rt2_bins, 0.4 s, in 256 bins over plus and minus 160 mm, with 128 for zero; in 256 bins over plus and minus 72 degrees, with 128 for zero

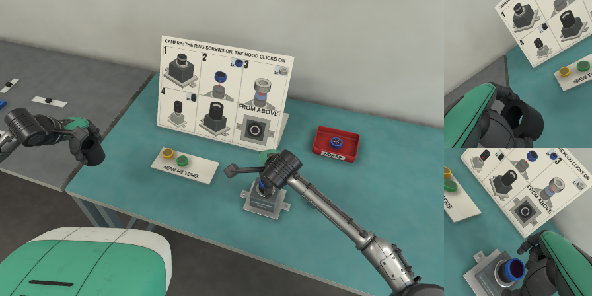R 530 -285 900, 1 0 -100, 100 0 1, 43, tips 15 7 124, 15 87 126, 6 43 74, -10 41 66, -22 39 59. L 595 179 972, 0 0 -100, -99 17 0, 49, tips 15 -13 124, 23 -78 126, 6 -77 126, -10 -43 56, -22 -42 51. Camera 30 -218 1636, 64 5 -77, 1 -100 -6

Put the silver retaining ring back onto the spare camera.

0 128 126 148 128 128 128 141 128 128 128 128 128 128 128 128 128 128 128 128 128 128 128 128 128 128 128 128 128 164 128 128 128 128 128 128 128 128 128 128 128 128 128 128 128
